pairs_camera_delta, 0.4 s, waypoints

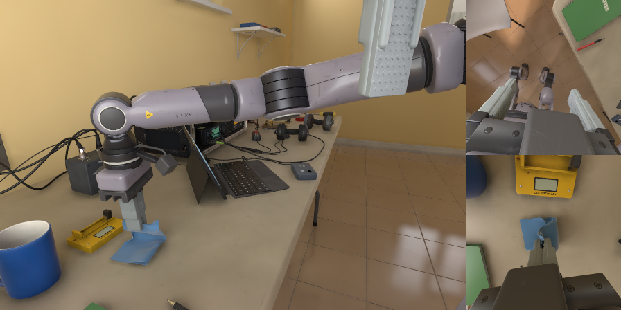R -182 126 508, 3 92 39, 17 -39 91, 5. L 106 -31 110, 2 95 33, -34 -30 89, 94. Camera 1095, -2 -95 -33

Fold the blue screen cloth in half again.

R: position x=-6 y=+45 z=-11 rotation rx=+1.6 ry=+0.0 rz=+0.2 grip=+13 | L: position x=+0 y=+0 z=+0
